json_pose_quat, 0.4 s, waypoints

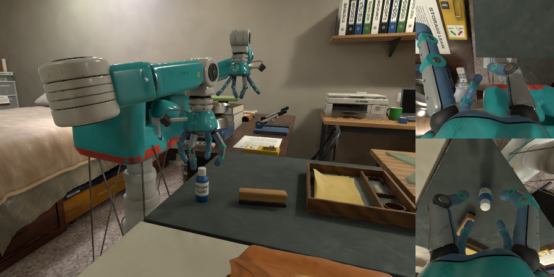R 352 -226 893, 1 0 -100, 0 100 0, 73, tips 0 -43 123, 42 0 123, 0 43 123, -43 0 123. L 337 210 1026, 1 0 -100, 72 -69 1, 18, tips 0 16 123, 94 0 110, 0 -16 123, -93 0 111. Base. Camera 589 -802 1095, -34 91 -23, 93 36 0
{"right": {"position": [0.352, -0.226, 0.893], "rotation": [0.004, 0.001, 1.000, 0.000], "gripper": 0.073, "thumb": [0.000, -0.043, 0.123], "index": [0.042, 0.000, 0.123], "middle": [0.000, 0.043, 0.123], "ring": [-0.043, 0.000, 0.123]}, "left": {"position": [0.337, 0.210, 1.026], "rotation": [0.002, 0.920, 0.392, 0.004], "gripper": 0.018, "thumb": [0.000, 0.016, 0.123], "index": [0.094, 0.000, 0.110], "middle": [0.000, -0.016, 0.123], "ring": [-0.093, 0.000, 0.111]}, "base": [0.000, 0.000, 0.000]}

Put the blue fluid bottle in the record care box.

{"right": {"position": [0.356, -0.222, 0.835], "index": [0.043, 0.000, 0.123]}, "left": {"gripper": 0.019, "index": [0.097, 0.000, 0.108], "ring": [-0.096, 0.000, 0.108]}}
